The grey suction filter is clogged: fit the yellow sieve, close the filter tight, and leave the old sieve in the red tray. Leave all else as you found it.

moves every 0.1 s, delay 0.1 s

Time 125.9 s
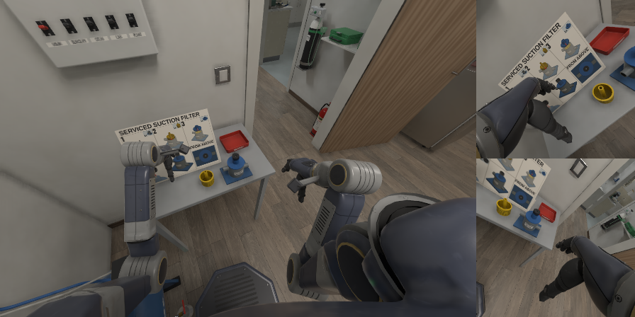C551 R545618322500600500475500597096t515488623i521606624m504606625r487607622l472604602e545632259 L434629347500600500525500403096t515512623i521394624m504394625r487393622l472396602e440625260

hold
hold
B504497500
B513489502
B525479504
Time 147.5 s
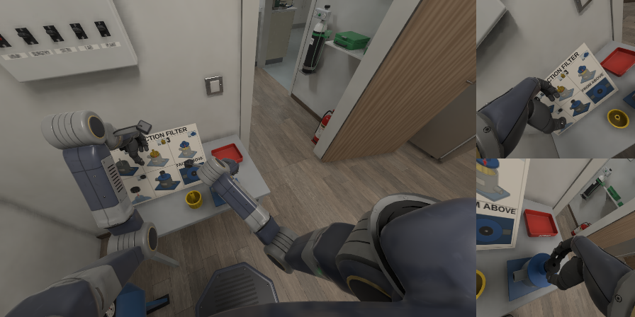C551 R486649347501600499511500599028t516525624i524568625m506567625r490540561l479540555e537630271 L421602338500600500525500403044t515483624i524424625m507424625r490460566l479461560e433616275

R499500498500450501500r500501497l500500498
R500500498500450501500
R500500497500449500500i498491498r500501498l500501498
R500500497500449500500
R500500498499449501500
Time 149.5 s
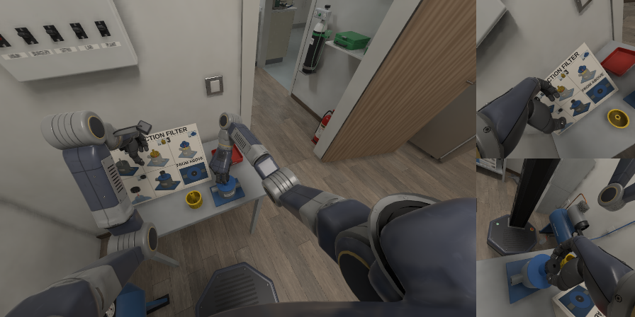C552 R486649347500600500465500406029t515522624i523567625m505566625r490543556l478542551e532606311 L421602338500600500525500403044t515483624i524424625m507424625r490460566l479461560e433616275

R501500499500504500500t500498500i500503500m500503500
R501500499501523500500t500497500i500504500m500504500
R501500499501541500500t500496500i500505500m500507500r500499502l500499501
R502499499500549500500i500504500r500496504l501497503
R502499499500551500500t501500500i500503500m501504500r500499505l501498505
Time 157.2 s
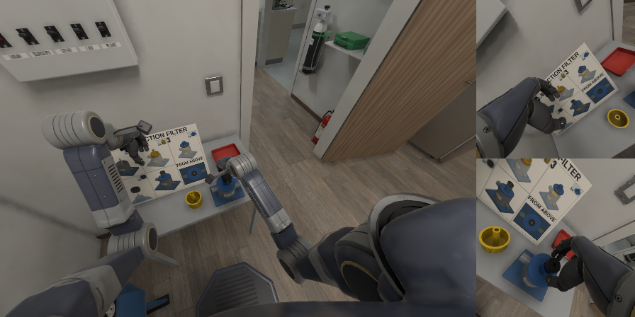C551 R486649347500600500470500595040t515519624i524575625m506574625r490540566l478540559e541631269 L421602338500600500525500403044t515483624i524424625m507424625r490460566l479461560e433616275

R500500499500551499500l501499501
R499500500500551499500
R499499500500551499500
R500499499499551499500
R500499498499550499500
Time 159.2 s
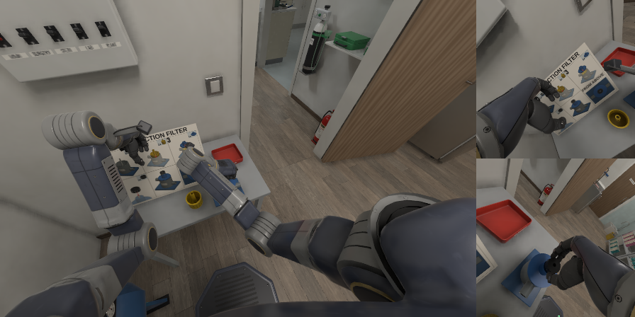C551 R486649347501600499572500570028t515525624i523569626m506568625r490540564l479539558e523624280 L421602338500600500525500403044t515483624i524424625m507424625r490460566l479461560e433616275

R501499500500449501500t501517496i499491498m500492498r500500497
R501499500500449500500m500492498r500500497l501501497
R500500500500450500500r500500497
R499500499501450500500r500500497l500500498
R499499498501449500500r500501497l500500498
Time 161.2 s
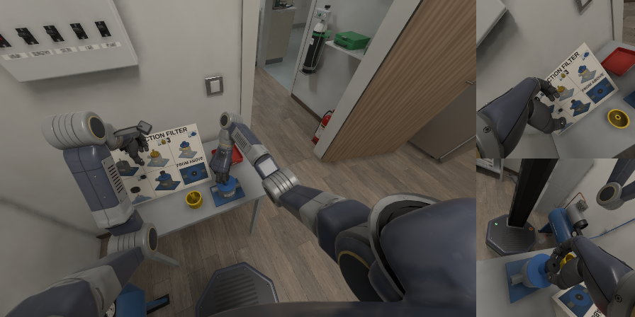C552 R486648347499600500464500407028t515525624i523568625m506567625r490543556l478542551e532606311 L421602338500600500525500403044t515483624i524424625m507424625r490460566l479461560e433616274

hold
Rt500513497i500494499m500495499
R500501498500500499500t500505499i500498499m500498499
Rt500499500i500501500m500501500
R501500499500504500500t500498500i500502500m500502500
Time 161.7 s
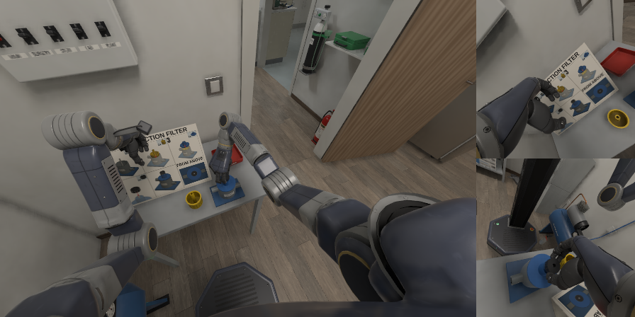C552 R486649347500600500464500407031t515523625i524569625m506568625r490543556l478542551e531606311 L421602338500600500525500403044t515483624i524424625m507424625r490460566l479461560e433616274

R501500499501522500500t500498500i500504500m500504500
R501500498501541500500t500497500i500505500m500505500
R502500498500549500500t500496500m500505500r500498504l500498504
R502499498500551500500t500497500l500499503
R501500499500551500500t500499500i500501500r500498507l501498506
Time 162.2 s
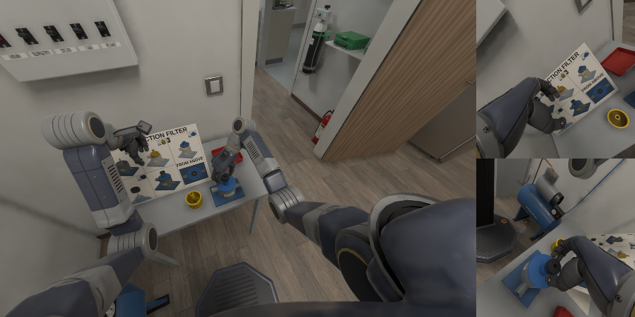C552 R486649347500600500412501453041t515518625i524574625m506574625r490541559l478540554e538619297 L421602338500600500525500403044t515483624i524424625m507424625r490460566l479461560e433616274

R500500499500550500500r500500504l501499504
R499500499500550500500r500500504l501499504
R499500499501550500500
R500499499501550500500r500500502l500500502
R500499498500550500500
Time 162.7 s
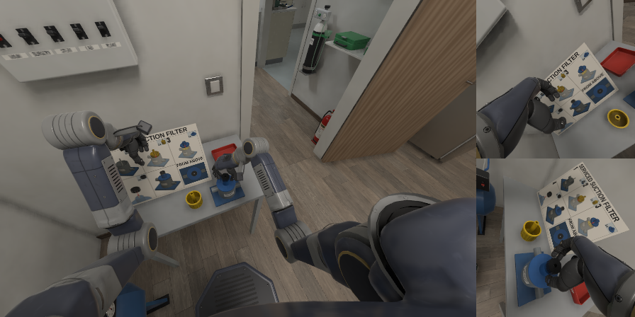C551 R486649347501600500412500547041t515518625i524575625m506574625r490541565l479539559e541629275 L421602338500600500525500403044t515483624i524424625m507424625r490460566l479461560e433616275

R500500498500550500500r500499501
R499500499500550500500r500499501
R499500500500551499500
R499500500500551499500
R499500500501550499500
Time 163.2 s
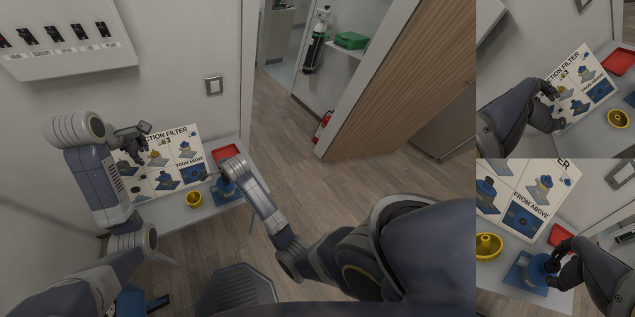C551 R486649347500600499489501599041t515518625i524575625m506574625r490540566l478539560e539630270 L421602338500600500525500403044t515483624i524424625m507424625r490460566l479461560e433616275

R499500500500550499500
R500499499500551499500
R500499499500551499500
R500499499499551499500
R500499499499547499500
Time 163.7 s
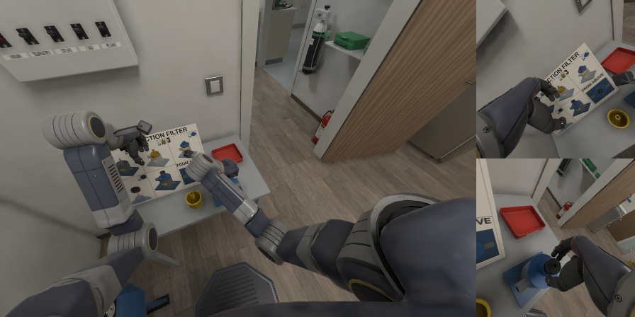C551 R486649348499600500582500558041t515518625i524575625m506574625r490540566l478539560e522623281 L421602338500600500525500403044t515483624i524424625m507424625r490460566l479461560e433616275

R500499498499529499500
hold
R501499498500501500500
R502499499
Rt500505500i500496500m501496500
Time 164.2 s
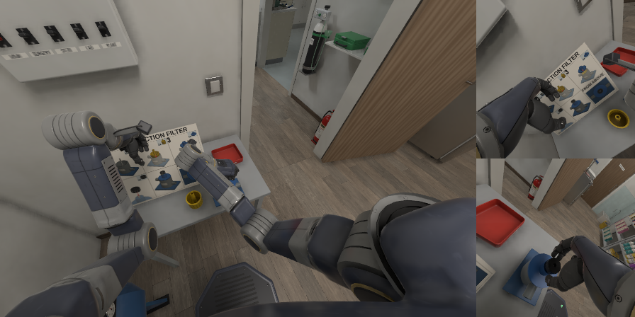C551 R486649347500600500590500543041t515518625i524575625m506574625r490540566l478539560e516619284 L421602338500600500525500403044t515483624i524424625m507424625r490460566l479461560e433616275

Rt500506500i500495500
Rt500506500i500495500m500495500
R501499498t500500499i500495500m500495500
R501499498t500499500i500495500m500495500
Rt500504500i500499500m500499500
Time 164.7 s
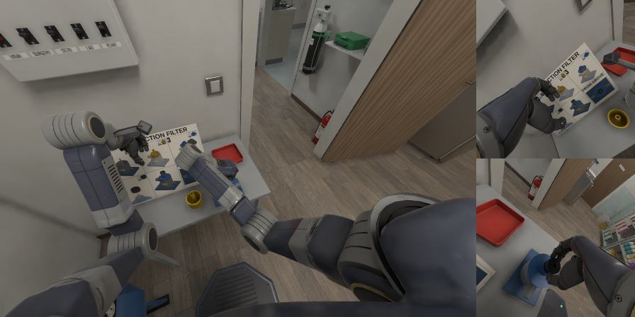C551 R486649347500600500590500543031t515522624i524568626m507568626r490540566l478539560e516619284 L421602338500600500525500403044t515483624i524424625m507424625r490460566l479461560e433616275

R500499498500496500500t501511498i499496498m500497498r500500498l501500498
R500500498500478500500t501517496i499494498m499494497r500500497l501500497
R501500499500459500500t501518496i499491498m499492497r500500497
R501499499500451501500i499490498r500500497l501500497
R501499499500450501500t500513497i499491498m500493498r500500497
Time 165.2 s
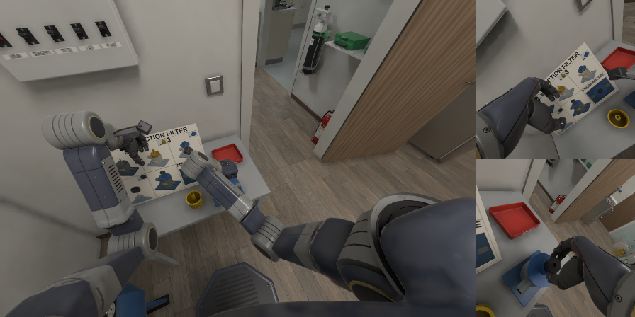C551 R486649347500600499556501583028t515525624i524569625m506568625r490540562l479539556e527626278 L421602338500600500525500403044t515483624i524424625m507424625r490460566l479461560e433616275

R501499499500450500500t500515496i499490498m500492498r500500497l500500498
R500500499500449500500r500500497l500500498
R500500499500449500500l500500498
R500500498500450500500r500501498l500501498
R500500498500450500500
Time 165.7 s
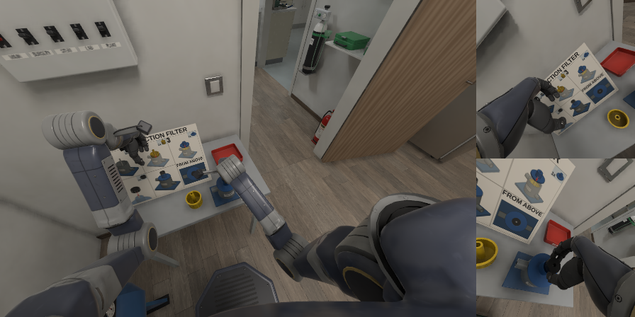C551 R486649347501600499464501593028t515525624i524569626m506568625r490540558l479539553e540630269 L421602338500600500525500403044t515483624i524424625m507424625r490460566l479461560e433616275

R500500498500449501500
R500500498500449501500t501516496r500501499l500501499
R500499498500449500500
R500499497500449500500
R500500497499449500500r499501499l500501499
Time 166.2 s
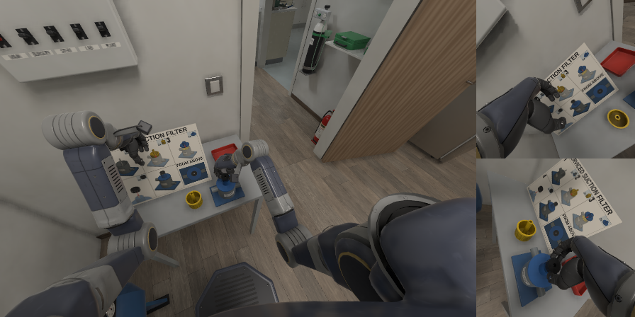C552 R486649347501600501403501522028t514525624i524568626m506568625r491541557l478541552e541628280 L421602338500600500525500403044t515483624i524424625m507424625r490460566l479461560e433616274

R500500497499449500500
R500500497500449500500
R500500498500449500500
R500500498500449500500
R500500498500450500500
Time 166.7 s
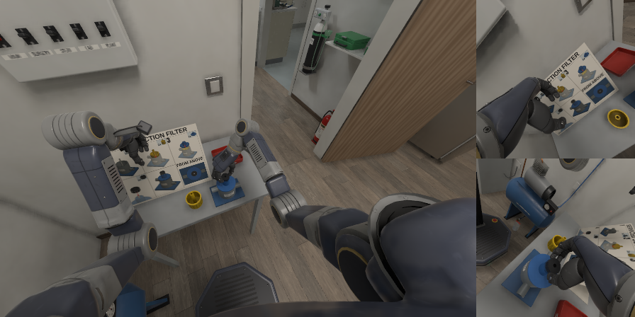C552 R486648347500600501427500431028t513524624i524567625m506567625r490542556l478542551e537615303 L421602338500600500525500403044t515483624i524424625m507424625r490460566l479461560e433616274

R501500498500453500500t503518496r500501499
R501500498500471500500
R501500498500491499500
hold
hold
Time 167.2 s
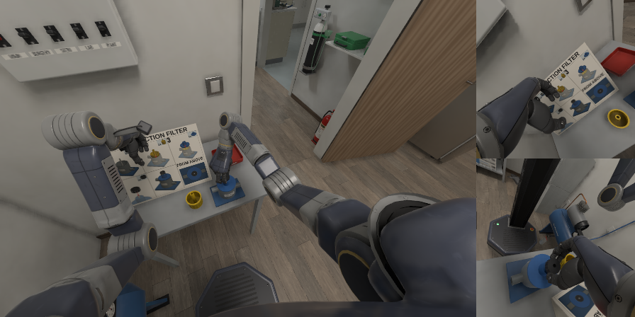C552 R486648347500600500465500406028t514524625i524567625m506567625r490543556l478542551e533606311 L421602338500600500525500403044t515483624i524424625m507424625r490460566l479461560e433616274

R501500498500500500500t502514496i499494498m500496498
Rt501505499i500498499m500498499
Rt500499500i500501500m500501500
R501500498501504500500t500498500i500502500m500502500
R500500498501523500500t500497500i500504500m500504500
